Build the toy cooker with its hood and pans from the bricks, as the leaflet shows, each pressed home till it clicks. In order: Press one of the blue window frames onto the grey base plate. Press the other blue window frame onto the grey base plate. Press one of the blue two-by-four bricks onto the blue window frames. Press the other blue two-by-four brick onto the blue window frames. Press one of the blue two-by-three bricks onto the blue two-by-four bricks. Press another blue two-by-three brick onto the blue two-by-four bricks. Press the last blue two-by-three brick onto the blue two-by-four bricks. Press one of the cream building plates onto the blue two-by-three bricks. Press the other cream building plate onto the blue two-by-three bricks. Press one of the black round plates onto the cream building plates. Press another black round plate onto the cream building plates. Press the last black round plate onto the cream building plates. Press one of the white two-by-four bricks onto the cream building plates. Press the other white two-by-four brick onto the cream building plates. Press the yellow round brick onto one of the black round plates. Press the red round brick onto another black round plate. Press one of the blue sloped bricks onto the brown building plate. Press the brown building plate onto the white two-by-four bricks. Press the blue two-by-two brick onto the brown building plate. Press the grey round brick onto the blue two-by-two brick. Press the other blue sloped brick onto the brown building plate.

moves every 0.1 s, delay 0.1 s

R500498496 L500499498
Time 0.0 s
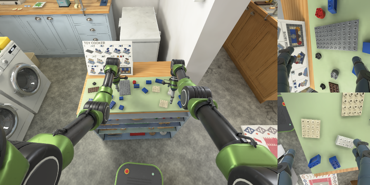C556 R560699383500600500509500600126t500425646i512574647m488574647e559613319 L460695409504588548492548413126t500575645i512426647m488426647e452633312

R501498498501499500500 L501498498500503501500
R504499500502496500500t500501500i500499500m500499500 L503496497499506504500t500499500i500501500m500501500
R508499502503493500500t500502501i500498501m500498501 L505495495498511506500t500497501i500502501m500502501
R513499504504490500500t500506502i500495501m500495501 L507494494497516509500t500494503i500505502m500505502
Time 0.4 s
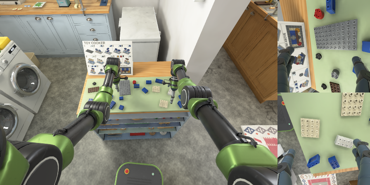C556 R561699384500600502506498600126t500426646i512573647m488573647e559612319 L461695409504588547485547413126t500574646i512427647m488427647e453633312

R516499504505488500500t500501500i500499500m500499500 L509493493496519510500t500499500i500501500m500501500
R517498504505487500500t500506502i500496501m500496501 L510493494496520510500t500494502i500505502m500505502
R516498502504486500500t500501499i500498499m500498499 L510493493496520510500t500500498i500501499m500501499
R515497501503486500500t500504501i500497501m500497501 L510494493496520510500t500499499i500499499m500499499
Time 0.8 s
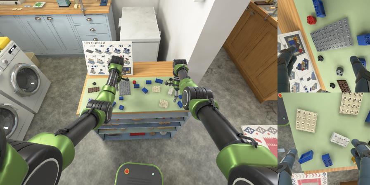C556 R566699386499600506493494600122t500430647i512569648m488569648e560613318 L464693407504591542464541416122t500569647i512430648m488430648e455632312

R515497500502486500500t500510502i500492502m500492502 L511494493496521510500t500496501i500503501m500503501
R516496499501486499500t500500499i500501499m500501499 L511493492496521510500t500498499i500502499m500502499
R516496498501485499500t500503500i500497500m500497500 L512493492496521509500t500498499
R516497496501485499500t500496497i500502498m500502498 L512493491496521509500i500501499m500501499
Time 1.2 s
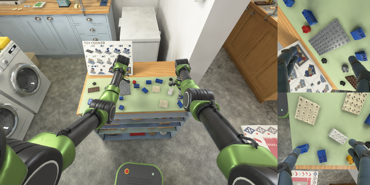C556 R571699387498600508477492597113t500435648i512565648m488565648e562615317 L467691405504593537440532426116t500567647i512433648m488433648e458631312

R516499495502485499500t500500498i500499499m500499499 L512494491496521508500t500497499i500503499m500503499
R517499494502486499500t500501499i500498499m500498499 L513495491496522508500t500496500i500504500m500504500
R516498493502486498500t500503499i500497499m500497499 L514496492497522508500t500496500i500504500m500504500
R515497492502486498500t500504500i500496500m500496500 L514496492497522508500t500496501
